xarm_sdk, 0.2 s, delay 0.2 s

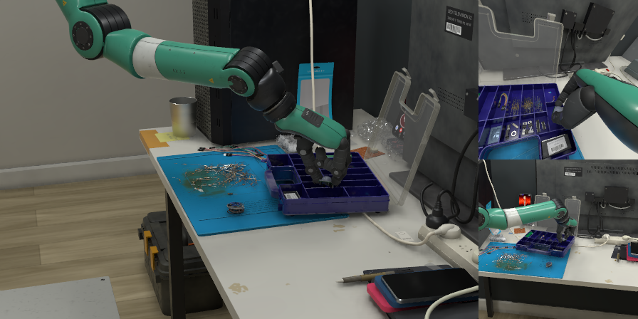R 619 -488 76, 19 24 -95, 77 -64 0, 5, tips 21 39 153, 24 75 155, 9 55 79. Camera 76 -1831 633, 25 91 -34, 96 -27 -1
arm.set_servo_cartesian([619.3, -488.1, 76.2, -179.8, -17.8, 50.4])
arm.set_gripper_position(39)
arm.move_thumb(21.3, 39.1, 153.3)
arm.move_index(23.7, 74.9, 155.1)
arm.move_middle(8.7, 55.0, 78.9)

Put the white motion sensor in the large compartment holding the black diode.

arm.set_servo_cartesian([619.7, -488.5, 60.5, -180.1, -18.2, 50.0])
arm.set_gripper_position(0)
arm.move_thumb(21.6, 48.5, 151.2)
arm.move_index(24.7, 65.2, 152.3)
arm.move_middle(8.7, 55.0, 78.7)
